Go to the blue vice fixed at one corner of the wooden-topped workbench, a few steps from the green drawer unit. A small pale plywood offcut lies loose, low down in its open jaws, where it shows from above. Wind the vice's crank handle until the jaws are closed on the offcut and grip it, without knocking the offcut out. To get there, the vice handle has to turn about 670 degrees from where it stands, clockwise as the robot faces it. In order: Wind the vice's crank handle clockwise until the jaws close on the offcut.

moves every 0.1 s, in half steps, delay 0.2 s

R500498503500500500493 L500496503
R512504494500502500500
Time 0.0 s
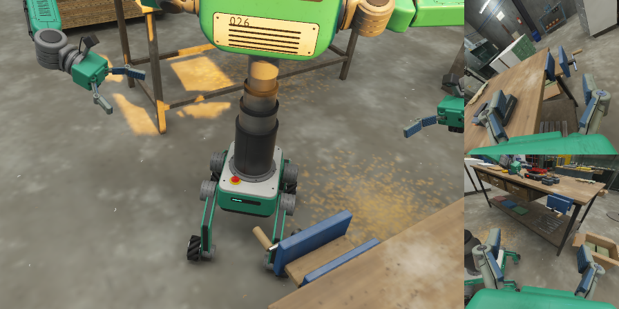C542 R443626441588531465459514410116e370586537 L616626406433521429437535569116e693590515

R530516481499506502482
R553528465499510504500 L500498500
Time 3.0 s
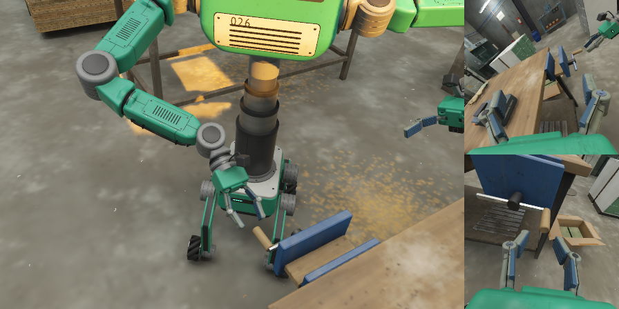C542 R518673386546542422414500449044e419628464 L616626406433521429437535569116e693589515

R507494485499502502500
R513492467499502502490
R518492461
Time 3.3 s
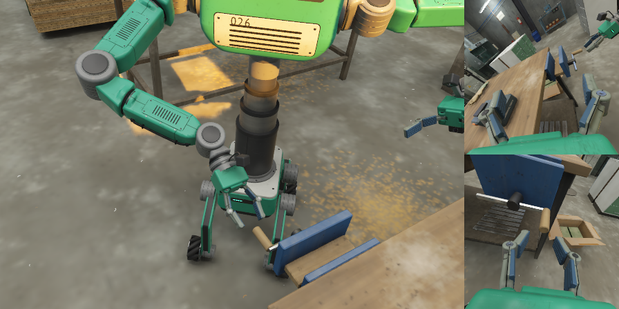C542 R518673386546542422414500449044e419627464 L616626406433521429437535569116e693589515

R517494465500502500494
R511494476
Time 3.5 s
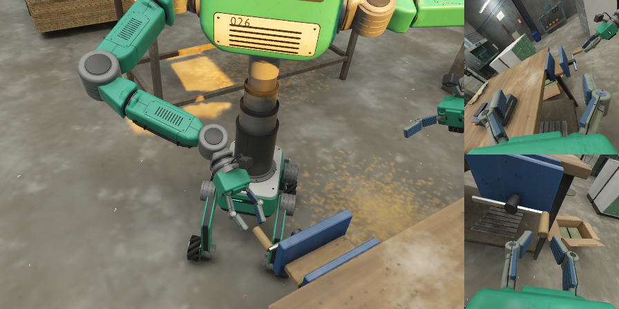C542 R519673382545542421413500450034e422627462 L616626406433521429437535569116e693589515

R508494486
R502496494
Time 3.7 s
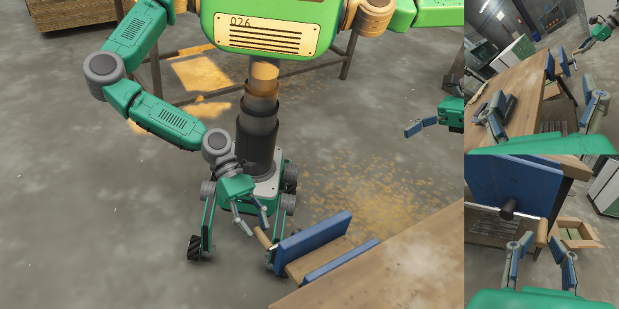C542 R521672378544543421413499451028e425626460 L616626406433521429437535569116e693589515

hold
hold
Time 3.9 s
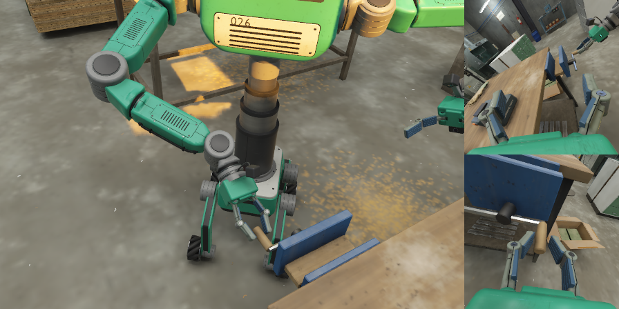C542 R522672376544543421413500451028e427626459 L616626406433521429437535569116e693589515

R498496503498500499490
R499496502
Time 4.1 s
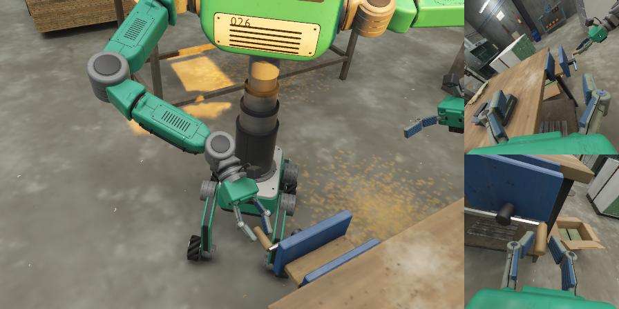C542 R522672376544543421413500451028e427626459 L616626406433521429437535569116e693589515

hold
hold
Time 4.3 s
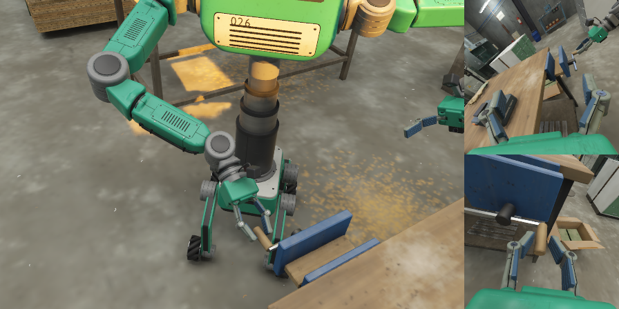C542 R522672376544542421413500451028e427626459 L616626406433521429437535569116e693589515

hold
hold
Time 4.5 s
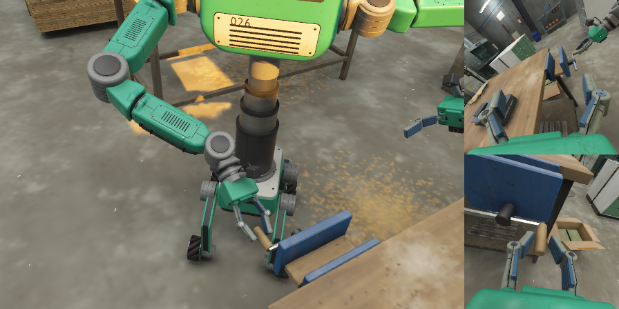C542 R522672376544542421413500451028e427626459 L616626406433521429437535569116e693589515

hold
hold
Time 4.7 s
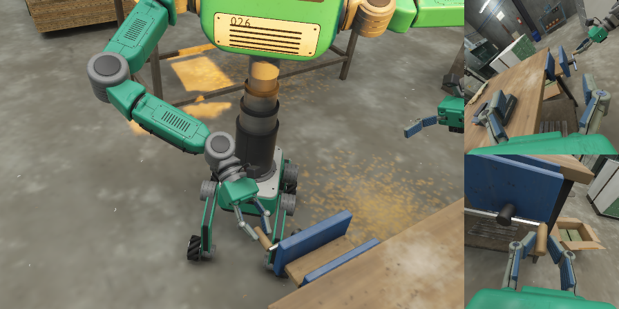C542 R523672376545542421413500451021e427626459 L616626406433521429437535569116e693589515

R502516504
R508538506
R519558512
R531562519
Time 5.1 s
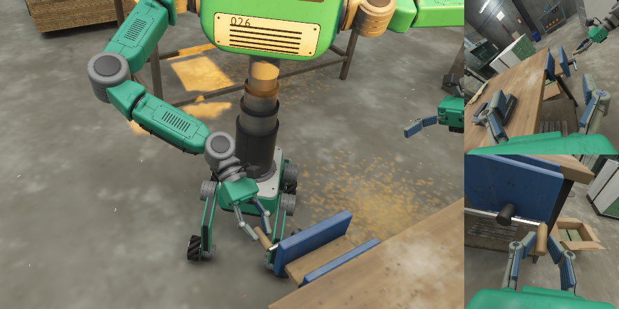C542 R523673376545542421413500451021e427627459 L616626406433521429437535569116e693589515

R546560526
R557548531
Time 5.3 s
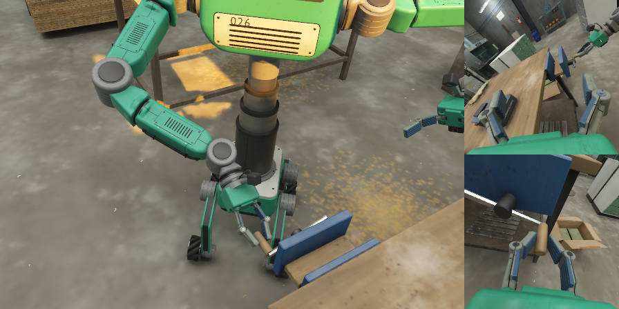C542 R524679376544542421413500451021e430632460 L616626406433521429437535569116e693589515

R566530536500498500500
R571514540
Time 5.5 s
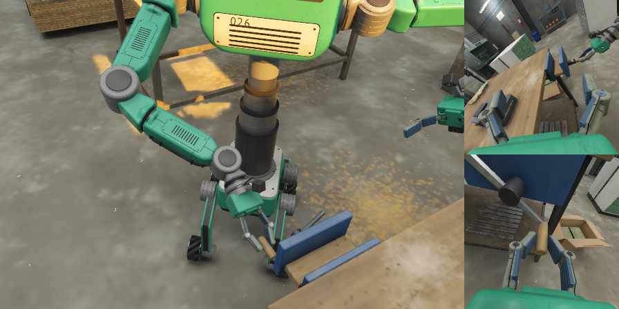C542 R528687378544542421413500451021e434638462 L615626406433521429437535569116e693589515

R574498542
R574482542
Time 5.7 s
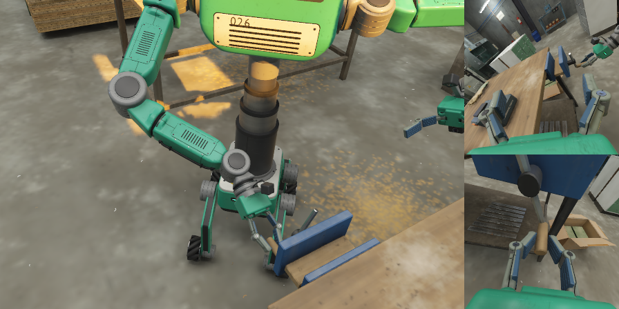C542 R534691382544542421413500451021e438642462 L616626406433521429437535569116e693589515

R569464538
R561450532
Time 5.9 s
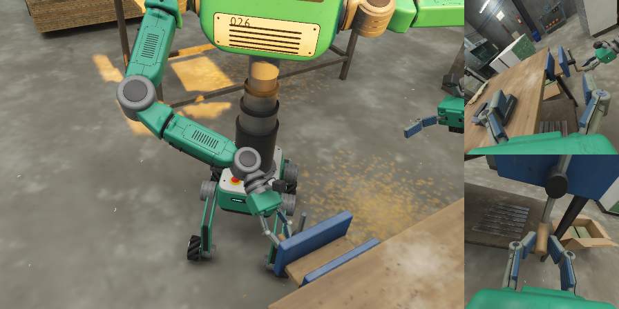C542 R541691386544542421413500451021e443644462 L616626406433521429437535569116e693589515

R548436527
R537426521
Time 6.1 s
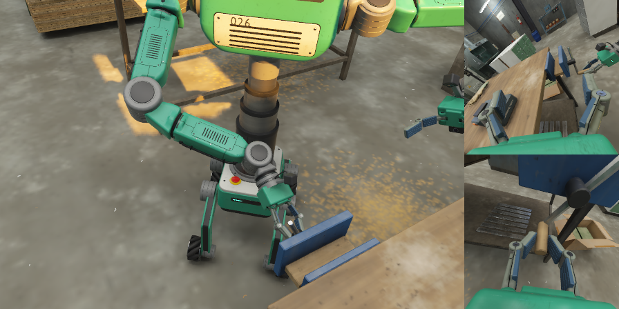C542 R548689390544542421413500451021e447643461 L616626406433521429437535569116e693589515

R517420511
R500416500
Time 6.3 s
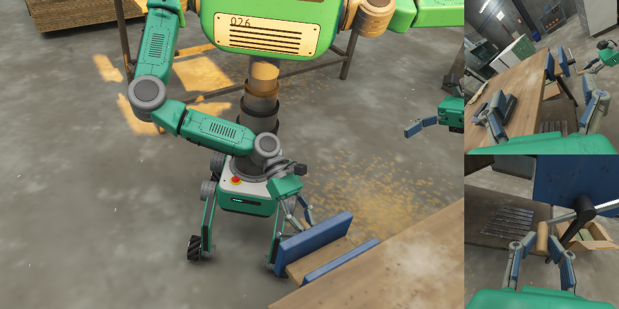C542 R553683392544542421413500451021e450641460 L616626406433521429437535569116e693589515

R482418491
R466420481
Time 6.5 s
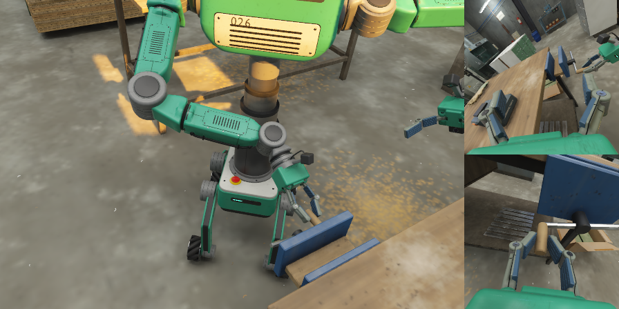C542 R555675394544542421413500451021e450637458 L616626406433521429437535569116e693589515

R451432472
R437446467
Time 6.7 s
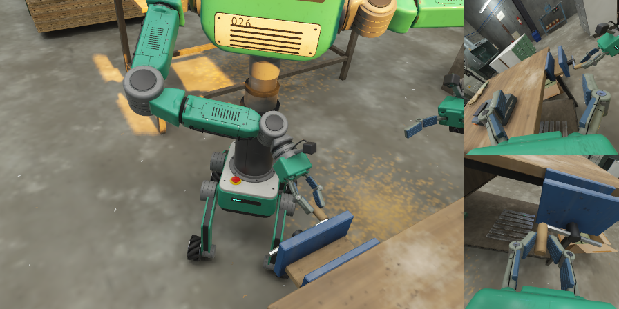C542 R555667393545543422413500450021e448632456 L616626406433521429437535569116e693589515

R425464460
R420480456
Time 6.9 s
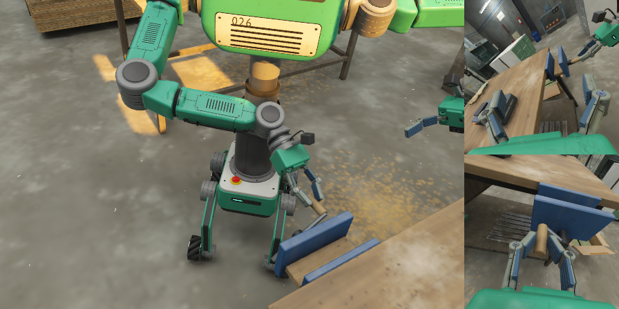C542 R552659392546542422414501449021e444627454 L616626406433521429437535569116e693589515

R420500456
R424516458
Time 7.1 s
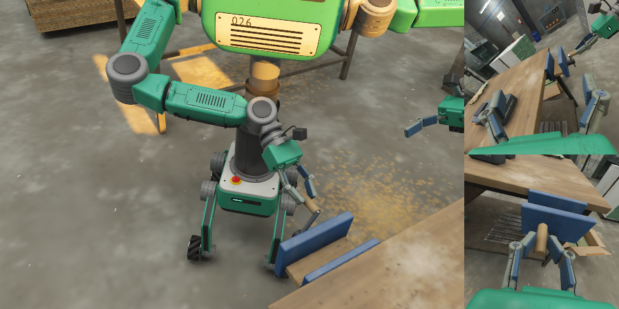C542 R545654388546542421413500450021e439623454 L616626406433521429437535569116e693589515

R434530464
R441544469
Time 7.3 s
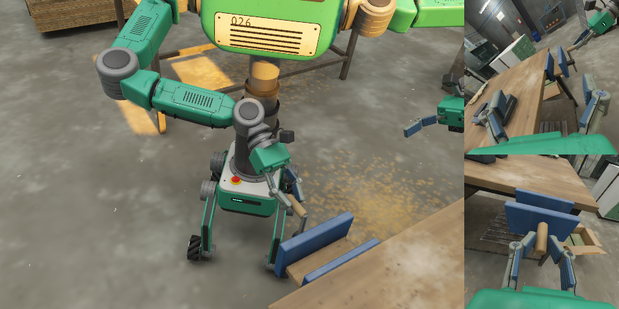C542 R537654383545542421413500451021e433621455 L616626406433521429437535569116e693590514

R451556475
R464564482
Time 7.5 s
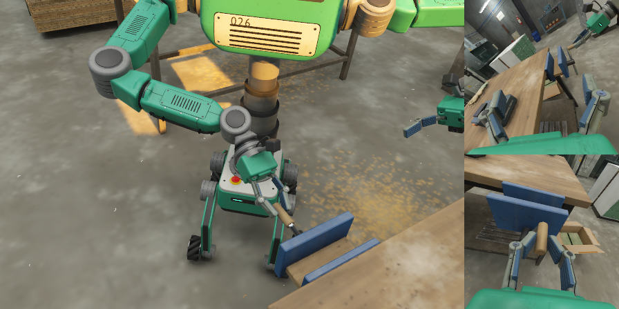C542 R530657379545542421413500450021e429621457 L615626406433521429437535569116e693590514

R483572492
R502576501
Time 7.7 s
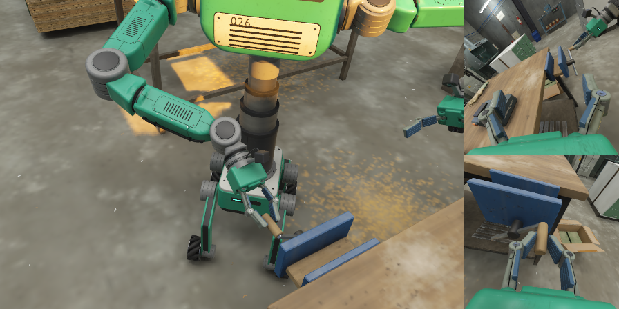C542 R526663376545542421413500450021e427624458 L616626406433521429437535569116e693589515

R519574512
R534568519
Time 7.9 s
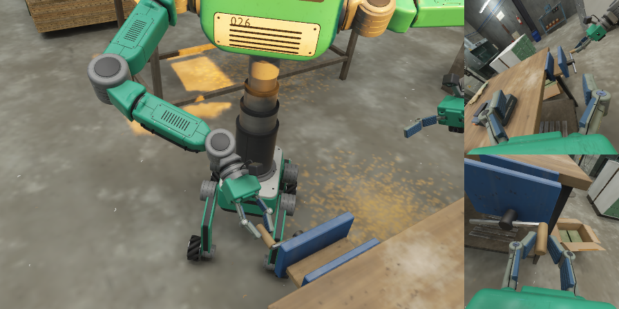C542 R523671375545542421413500450021e428629460 L616626406433521429437535569116e693589515

R548558527
R560546534
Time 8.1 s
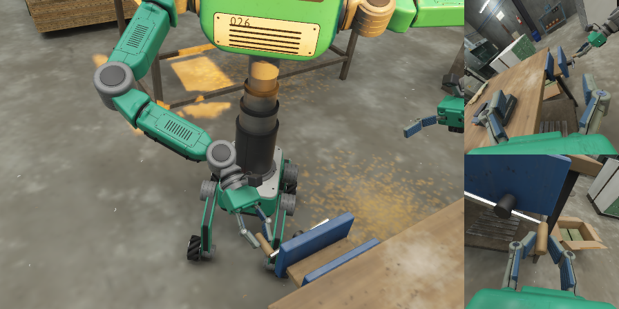C542 R524679375544542421413500451021e431635462 L616626406433521429437535569116e693589515

R571530540500498500507
R575514540e551534506
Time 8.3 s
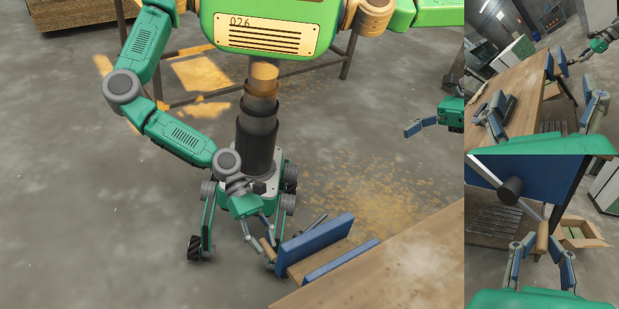C542 R528687377544542421412500452021e435641463 L615626406433521429437535569116e693589515

R575494540
R571482540
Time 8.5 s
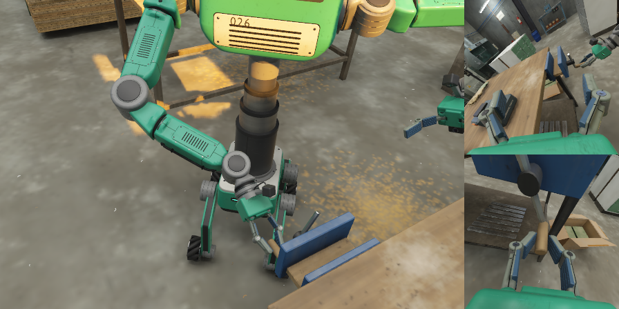C542 R535691380544543421412500452021e440645464 L616626406433521429437535569116e693589515

R566464536
R561448535
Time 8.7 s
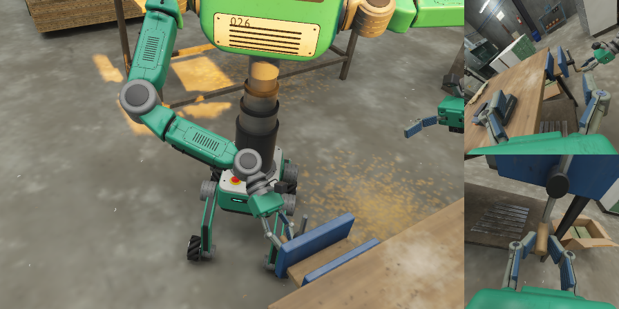C542 R542692385544542421413500451021e445648464 L616626406433521429437535569116e693589515

R549436528
R538426519
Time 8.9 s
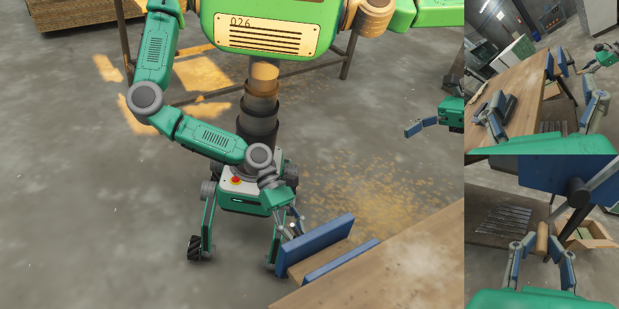C542 R549689388544543421413500451021e448648464 L616626406433521429437535569116e693589515

R518418509
R500412500
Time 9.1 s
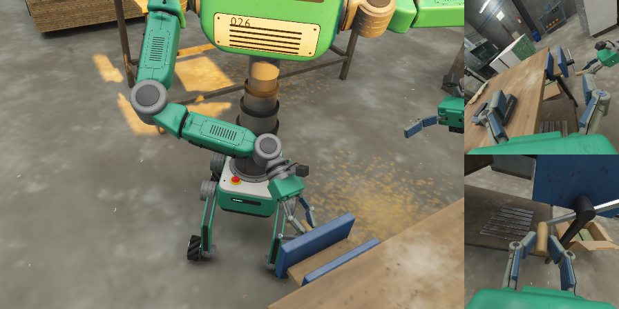C542 R554683391544543421413500452021e451646462 L616626406433521429437535569116e693589515

R482416491
R466422481
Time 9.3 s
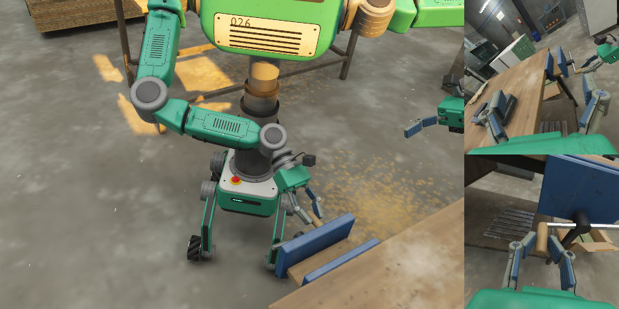C542 R556675392545543421413500451021e451642460 L616626406433521429437535569116e693589515

R451432475
R441444469
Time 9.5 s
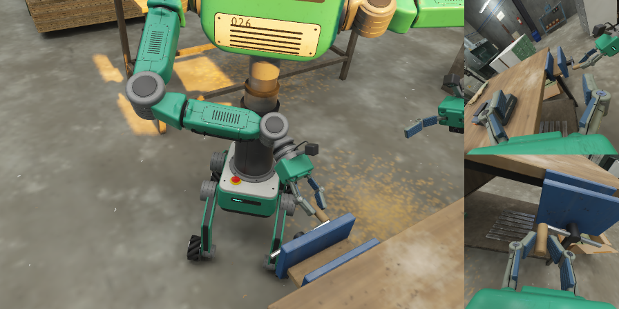C542 R556667392545543422413500450021e449637458 L616626406433521429437535569116e693589515

R454470474
hold
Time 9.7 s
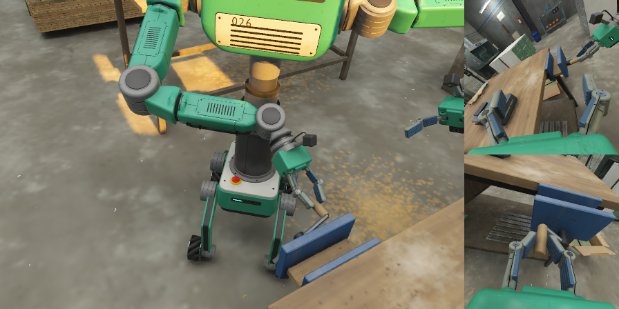C542 R552659390546543422414501450021e445632456 L616626406433521429437535569116e693590515

R489502494
hold
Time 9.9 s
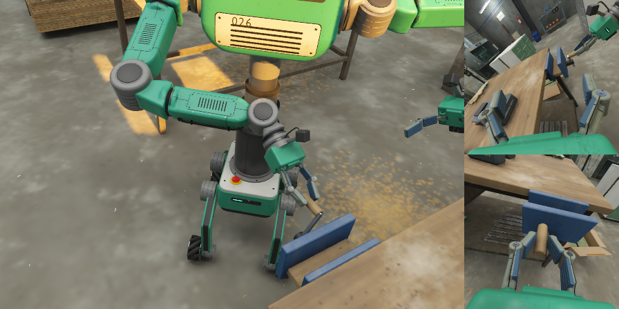C542 R548655388546542422414501450021e442629456 L616626406433521429437535569116e693590515

R486502495
R464496482
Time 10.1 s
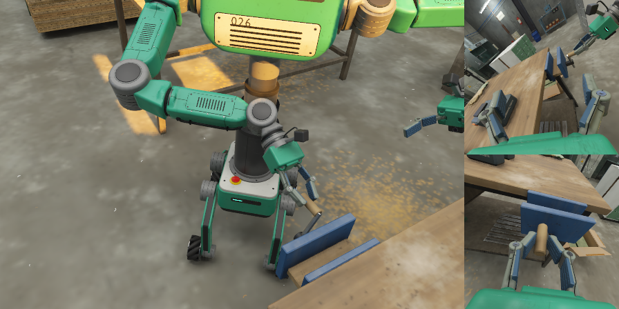C542 R548655387546542421413500450021e442629456 L616626406433521429437535569116e693590515

R437492467
R424500458
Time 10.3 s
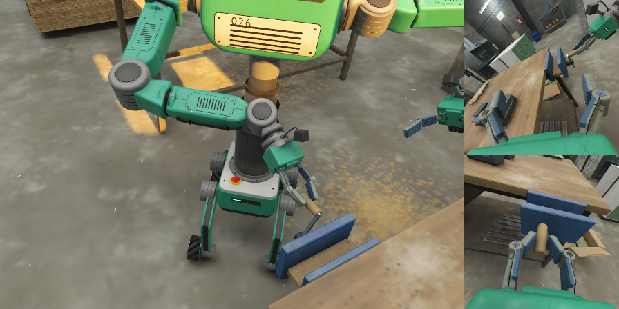C542 R547655387546542421413500450021e441629456 L616626406433521429437535569116e693590514

R424516458
R431532462
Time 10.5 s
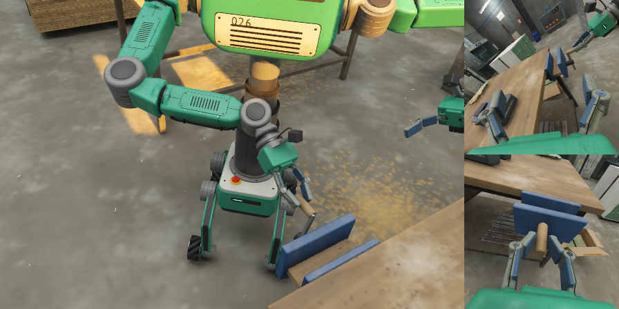C542 R542653384545542421413500450021e437627456 L616626406433521429437535569116e693590514

R437544467
R451556475
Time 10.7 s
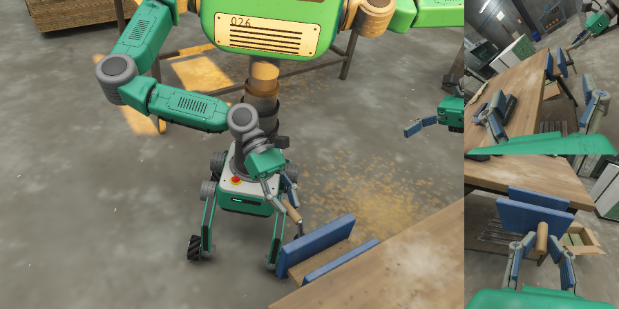C542 R535655380545542421413500450021e432626457 L616626406433521429437535569116e693590514

R464564482
R479560491
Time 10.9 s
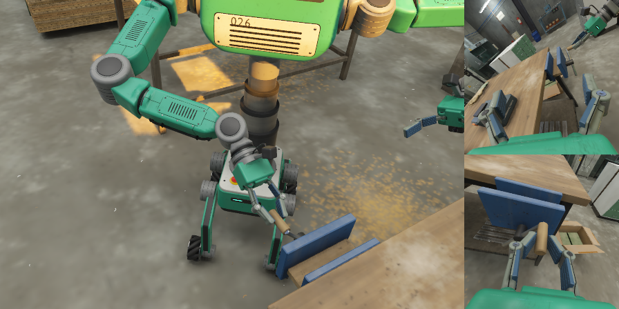C542 R528660376545542421413500451021e429627459 L616626406433521429437535569116e693590515

R494554498
R504544505
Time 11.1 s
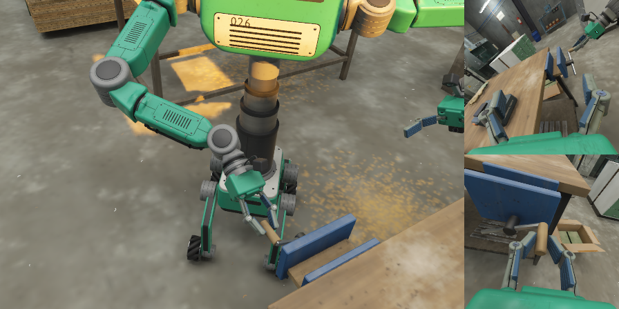C542 R525667374545542421413500450021e429631460 L616626406433521429437535569116e693589515

R509540507
R511532509
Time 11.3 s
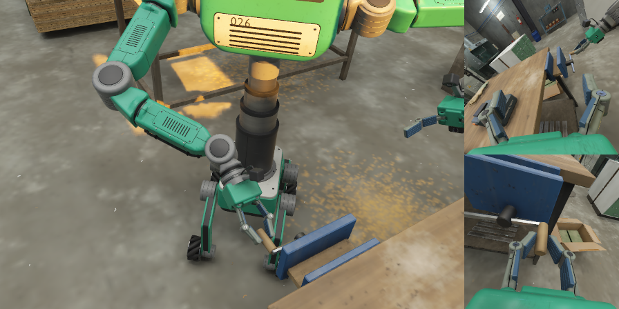C542 R524673373545542421413500450021e430634461 L616626406433521429437535569116e693589515

R511524509
R511516509e514518505
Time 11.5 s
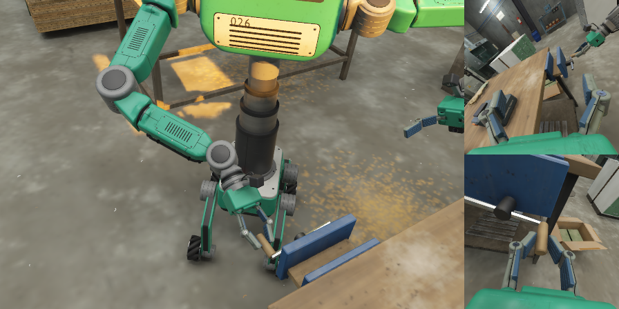C542 R525677373544542421413500451021e431638462 L616626406433521429437535569116e693589515

R511512509
hold
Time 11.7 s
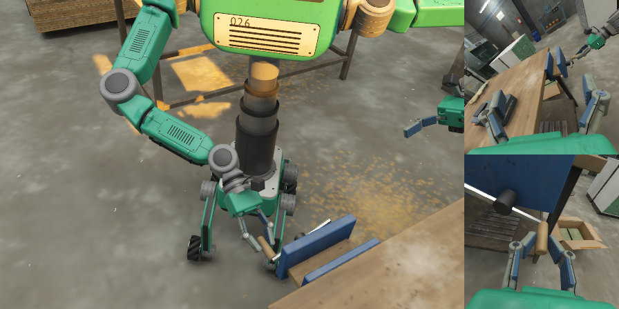C542 R525680374544542420412499452021e432640463 L616626406433521429437535569116e693589515

hold
R504500505500498500529
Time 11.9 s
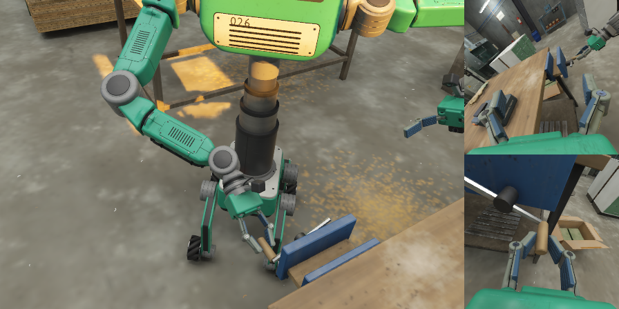C542 R526681374544542420413499452021e433641464 L616626406433521429437535569116e693589515

R499498504500500500535
R495496509
R489496517500500500537
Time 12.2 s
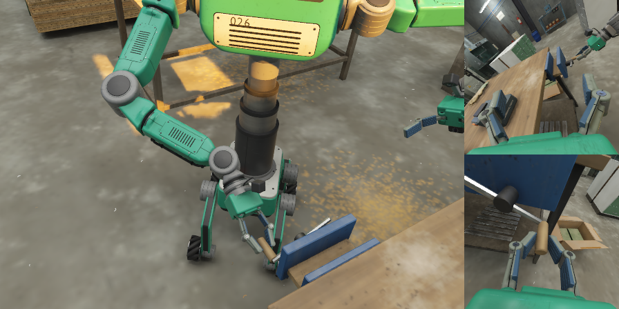C542 R526681374544541420413499451021e433641464 L616626406433521429437535569116e693589515

R480496535
R472496552
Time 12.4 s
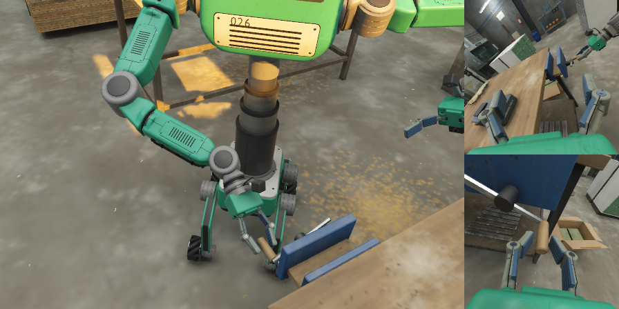C542 R526681374543542420412499452042e433642464 L616626406433521429437535569116e693589515

R467490563
R464484566
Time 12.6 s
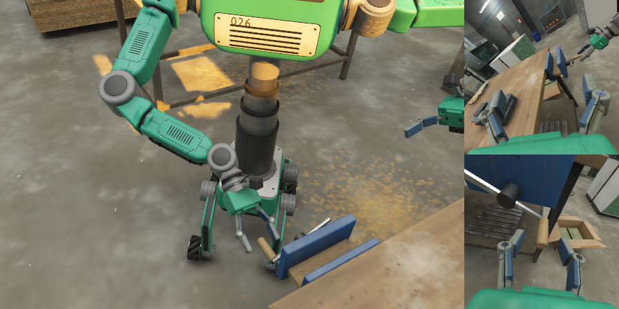C542 R524681377543542420412499452060e430642466 L616626406433521429437535569116e693589515

R468480561
R475478549
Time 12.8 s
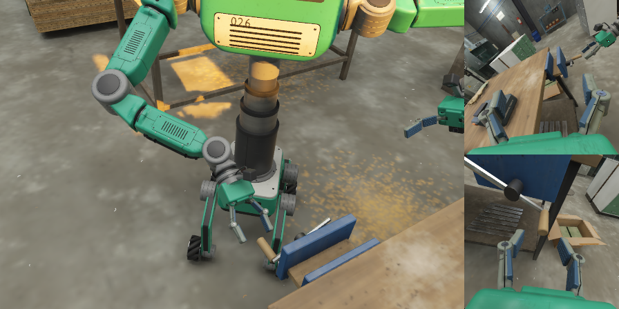C542 R520680384543542420412499452060e424643469 L616626406433521429437535569116e693589515

R486484527
hold
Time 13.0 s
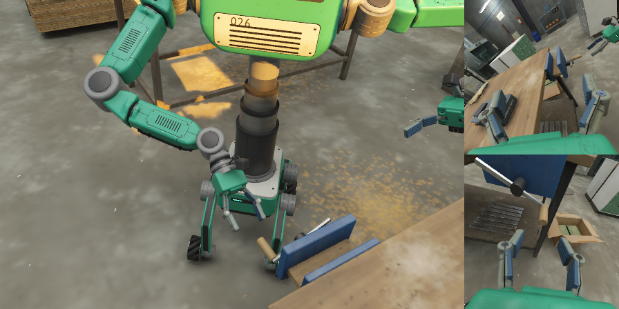C542 R516679391543541420412499452060e418643472 L616626406433521429437535569116e693589515

hold
hold
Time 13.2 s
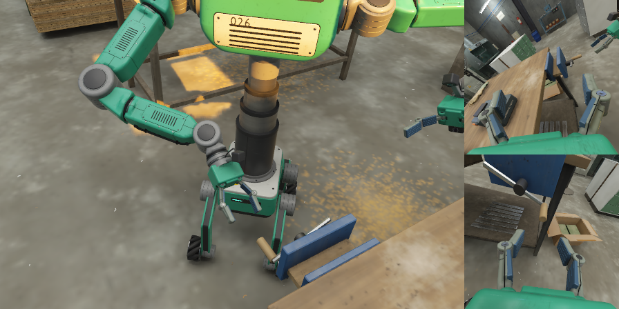C542 R514677394544541420412499452060e415643474 L616626406433521429437535569116e693589515

R499496502
hold
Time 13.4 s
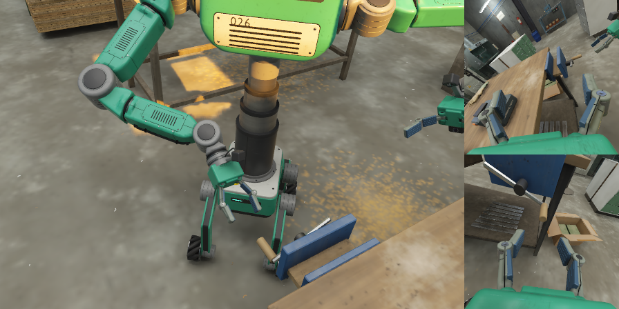C542 R514677394544542420412499452060e415643474 L616626406433521429437535569116e693589515

hold
hold
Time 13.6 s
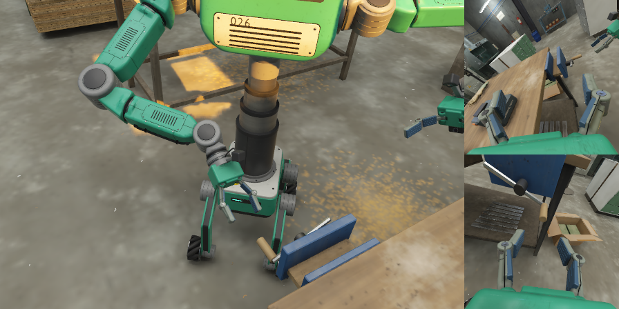C542 R514677394544542420412499452060e415643474 L616626406433521429437535569116e693589515

hold
hold
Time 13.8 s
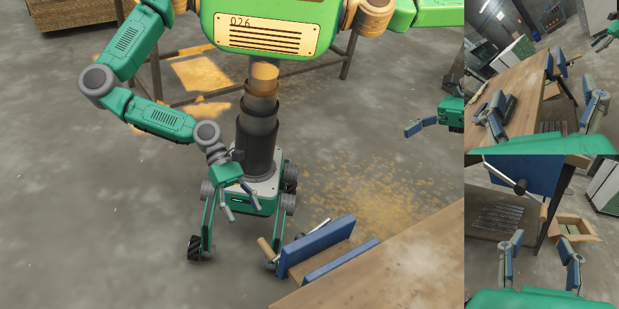C542 R514677394544542420412499452060e415642474 L616626406433521429437535569116e693589515

hold
hold
